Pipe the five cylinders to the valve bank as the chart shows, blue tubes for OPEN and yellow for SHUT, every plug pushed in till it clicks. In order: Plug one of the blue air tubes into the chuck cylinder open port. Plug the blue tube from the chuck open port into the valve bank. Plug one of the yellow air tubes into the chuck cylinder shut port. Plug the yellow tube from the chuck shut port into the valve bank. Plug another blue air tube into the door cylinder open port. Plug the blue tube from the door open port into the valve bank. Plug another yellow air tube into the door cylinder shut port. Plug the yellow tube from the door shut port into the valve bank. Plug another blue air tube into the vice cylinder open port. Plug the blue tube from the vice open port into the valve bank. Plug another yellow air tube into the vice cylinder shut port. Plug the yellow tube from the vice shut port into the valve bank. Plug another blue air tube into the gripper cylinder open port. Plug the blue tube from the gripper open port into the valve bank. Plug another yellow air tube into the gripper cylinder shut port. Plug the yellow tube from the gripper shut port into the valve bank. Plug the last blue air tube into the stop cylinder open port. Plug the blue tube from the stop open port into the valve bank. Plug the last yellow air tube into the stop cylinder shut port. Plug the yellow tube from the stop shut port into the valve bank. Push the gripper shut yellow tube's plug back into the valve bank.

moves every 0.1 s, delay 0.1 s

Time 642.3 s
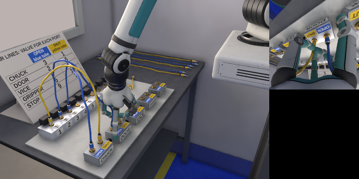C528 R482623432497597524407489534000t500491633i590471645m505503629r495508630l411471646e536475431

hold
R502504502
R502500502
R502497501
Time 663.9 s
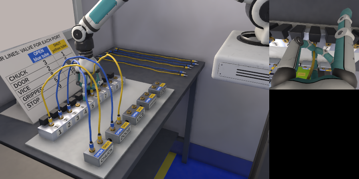C528 R449623486507599491598495521001t500492631i598468641m506506630r496509631l411471645e523499470

hold
R503505500t500515488
R503501500
R502498500
R502495500
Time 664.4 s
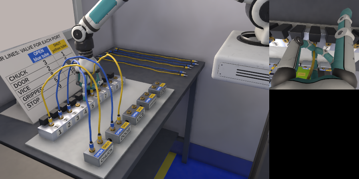C528 R449623486507599491598495521001t500492632i598468641m506506631r496509631l411471645e523499470

R502496500
Rt500516486
hold
hold
R502498501t500514487i503499498m491491490r507488489l498499499
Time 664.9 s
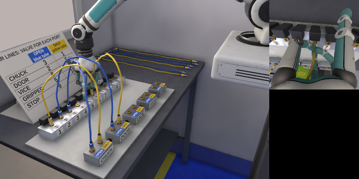C528 R449622485507599491598495521002t500492632i598468641m507506632r496509632l411471645e524498470

R502497501t500504493i508498494m496498495r502495494l489497494
R501495501t500494499i513496490m502506500r496503499l483495490
R501492501t500490500m504509501r494506500
R501484503501500501500t500490501m505510502r493507501l488496491
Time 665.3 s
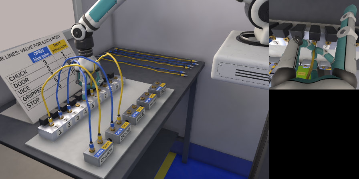C528 R449621486507599491598495521007t500489631i606466636m507508631r493510632l399467638e524498470

R503478507503500502500t500494501i506498494m503506501l491497492
R503468513507500503500t500499501i504499496m501502501r498502501
R504458517511499502500
R504450519516498497500i502499498r501499500
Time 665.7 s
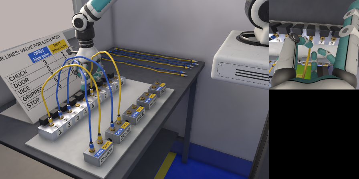C528 R450610490504600499598496521022t500481633i609465632m511515633r488516633l388464630e527490469

R504445519520498493500
R503442517519498494500
R503440514515497497500i504499496
R506440513508496502500
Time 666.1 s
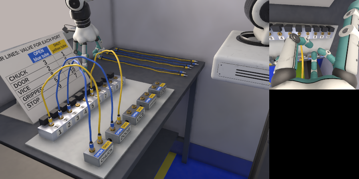C528 R451585499510596525596485522021t500482633i609464633m511515633r489515633l388464629e533479464

R511445513502495506500
R521459521497496506500
R531474529492497503500
R540486537489498501500
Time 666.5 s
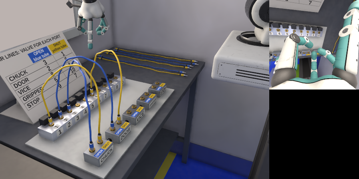C528 R457565506501596526596492528021t500482633i609465632m511515633r489515633l388464629e545465464

R545495540489497501500
R546503537490489500500
R543509531493479499500
R538515524496470499500
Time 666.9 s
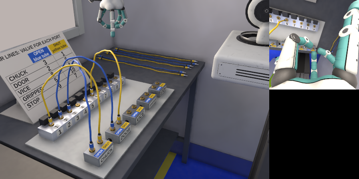C528 R476564523498599511591497541021t500482633i609465632m511515633r489515633l388464629e558458472

R533519519498463499500
R532521517499460499500
R532521517500459499500
R531520517500459499500
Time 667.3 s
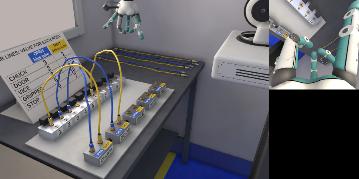C528 R490573531495600505555498584021t500482633i609465632m511515633r489515633l388464629e563457477

R531520518500459499500
R531521517500459499500
R532521517500459499500
R531521517500460499500
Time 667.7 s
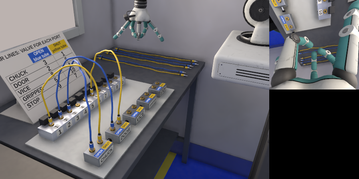C528 R503583539494600502495498600021t500482633i609465632m511515633r489515633l388464629e566457482

R532521517500459499500
R532521517501458499500
R532522517501457499500
R532522517501457498500
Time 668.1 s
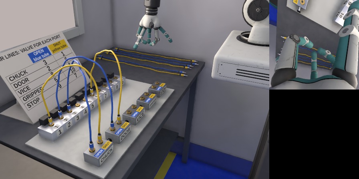C528 R517592547495600498437498577021t500482633i609465632m511515633r489515633l388464629e568460489

R533522517502457499500
R533522517502456499500
R534522517501456499500
R533523518501456499500
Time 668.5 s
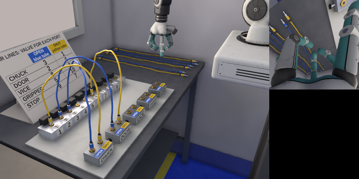C528 R532603554498600498402499521021t500482633i609465632m511515633r489515633l388464629e571464497

R533523518502455500500
R534523517502455500500
R534523517502458500500
R532525516502464500500
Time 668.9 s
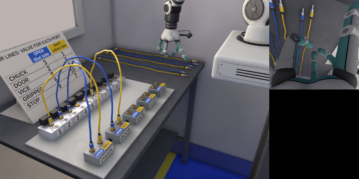C528 R546614563499600498411499455021t500482633i609465632m511515633r489515633l388464629e574470506

R529528515502472500500
R526532514501483500500
R522531511501493499500
R512518506
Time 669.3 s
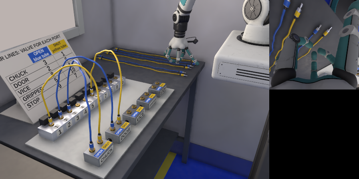C528 R559627570499600499433499426021t500482633i609465632m511515633r489515633l388464629e578478516

R504504501501500500500
hold
hold
hold
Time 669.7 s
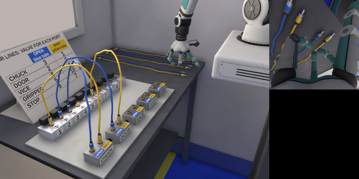C528 R561630571500600500433500426021t500482633i609465632m511515633r489515633l388464629e579482519

hold
hold
R500499498
R500499497
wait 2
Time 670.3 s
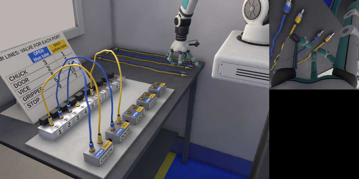C528 R560630571500600500433500426021t500482633i609465632m511515633r489515633l388464629e579482518

R500502499
R499514499500499500500
R499525499499499500500
R499525500
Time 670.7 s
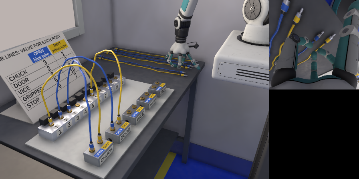C528 R560635570500600500434500425021t500482633i609465632m511515633r489515633l388464629e578484520

R500518500
R501512499
R501508498
R500504498
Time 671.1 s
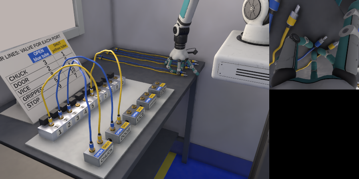C528 R560642571500600499434499425020t500482633i609465632m510515633r489515633l388464629e577491523

R500502499
hold
Rt500499500
Rm501501501
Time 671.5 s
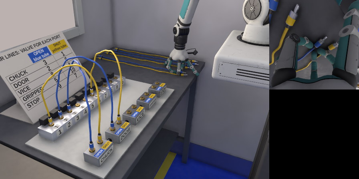C528 R560643571500600499434499425020t500482632i609465632m510514632r489515632l388464629e577491524

hold
R501502499t500501501m500499501r501499501
Rt500504501m498497501r503496501
Rr503496500
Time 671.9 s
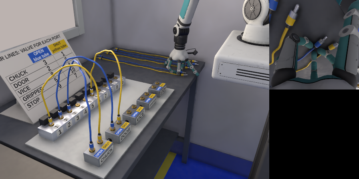C528 R560643571500600499434499425019t500482632i609465632m511514632r490514633l388464629e577491524

Rt500505500m497496500r503496500
Rt500505500m497496500r503496500
Rt500505500m497496500r503496500
Rt500505500m497497500r503496500
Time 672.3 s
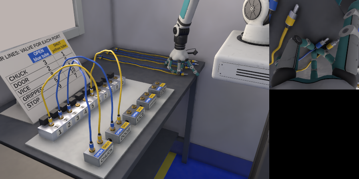C528 R560643571500600499434499425008t500489632i609465632m508510632r493509633l388464629e577491524

Rt500505500m497497500r503496500
Rt500500499m497496500r500500499
Rt500501499m499499499r501499499
Rt500505497i502499498m497497497r503496497l501500501
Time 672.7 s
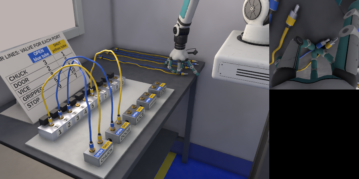C528 R560642571500600499434499425005t500490633i609465632m506508633r494509633l388464629e577491524

Rt500509494i499500500m496495495r505493495l503501503
R501501499t500511492i496501503m494493493r507491493l505502505
R501495499i495502504l506502505
R500487499i496501503l506502505
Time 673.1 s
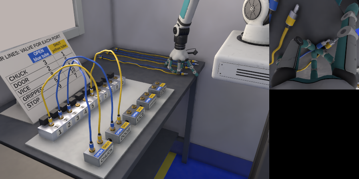C528 R560642570500600499434499425003t500491633i604466637m506508632r494508633l391465632e577491524

R500477500t500508494i498501502m496494495r506492494l506502505
R501470498t500506496i499500501m497496497r504495496l506502504
R499468493501504500500t500505497m498497498l506502504
R495470487501510501500l507502504
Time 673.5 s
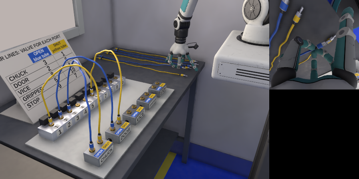C528 R560632570500600500433500426003t500491633i600467640m506508633r494508633l398467638e578484520

R490477476503520502500l507502504
R486486467504528503500l507502504
R486494467504528503500t500506495m497496496l506502503
R488498471504525502500t500507494m497495495r505494494l506502503
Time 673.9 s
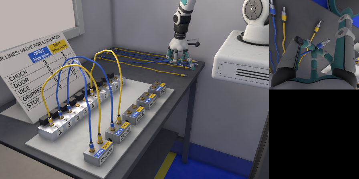C528 R555624559497600505412500452004t500491633i599468641m506508633r494508634l406470643e577473511

R489500472503523501500t500508494m496494495r505493494l504501502
R489500474503522501500t500509493m495493494r506492493
R491500478503519501500t500510491r506491492
R493500480503516501500t500510492
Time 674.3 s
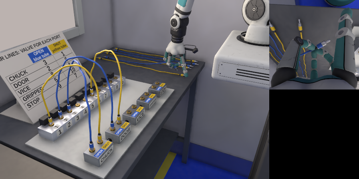C528 R550624548498599512401500484003t500491633i599468641m506508632r494508633l411471645e572469505

R493500481503516501500t500509493r506492493
R492500482502516500500
R492500482502516500500t500510492r506491492
R493500481503517500500t500509493r506492493
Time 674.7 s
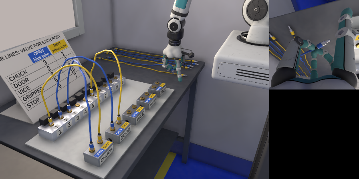C528 R546624540501599516400500508003t500491633i599468641m506508632r494508633l411471645e568468500

R492500479503518499500
R492500479503518499500t500510492r506491492
R492500480503518499500
R492500481503517499500
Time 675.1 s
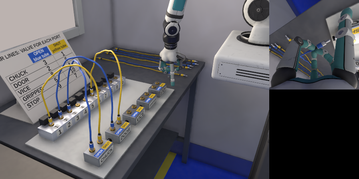C528 R542624531507598520406500534003t500491633i599468641m506507632r494508633l411471645e562467495

R496500487502511500500
R499500495500504500500
Rt500509493m496494494r505492493
Rt500506496m497496497r504494496
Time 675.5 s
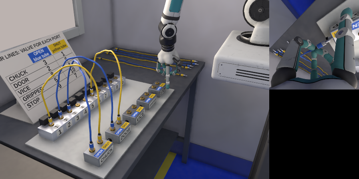C528 R540624527511597520411500546003t500491633i599468641m506507632r494508633l411471645e558467491

Rt500505496m498497497r503495496
hold
hold
hold
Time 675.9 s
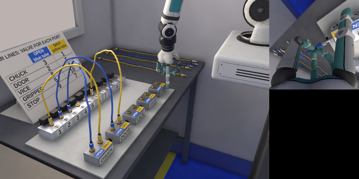C528 R540625527511597520411500546003t500491633i599468641m506508633r494509634l411471645e558467491

R502499500
R502499501
hold
hold
hold
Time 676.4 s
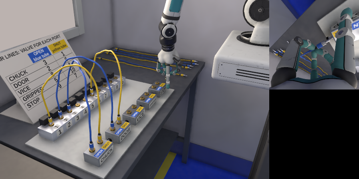C528 R541624527511597520411500546004t500491633i599468641m506508632r494509633l411471645e559467492

R501509500503501499500t500505496r503495496
R501517500506502498500t500505497i502500499m498497498r503496497l498500499
R500516500l497499499
R500509499t500504497i502499498m498498498
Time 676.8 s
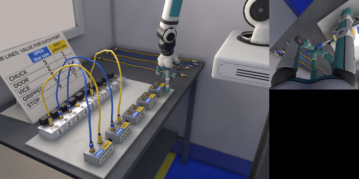C528 R541629527513596525412500548004t500491633i600468640m506508633r494509634l410471645e555471493

R499504495i502499498l496499498
R497500492l496499498
R498497494500500501500i499500500l496499498
R498495498498500502500i498501501l497499498
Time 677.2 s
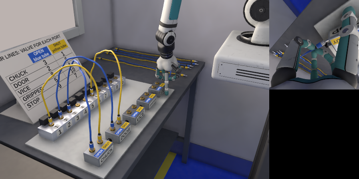C528 R540631526513596525412500548004t500491634i601467639m506508633r494509634l406470643e552473493

R498493498496500502500i497501502
R498491497496500502500t500505496i496502503m498497497r503495496l501500500
R497490496495500502500t500506496i494502503m498496497l503501502
R495489495494500503500t500506495r504495496l505501503
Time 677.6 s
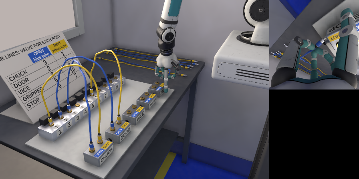C528 R539628525510597520412500548004t500491634i597469641m506508633r494508634l404469642e555470492

R494489494493499504500i496501502
R494490492493499504500i496501502m497497497l504501502
R495493491493500504500
R495494490493500504500
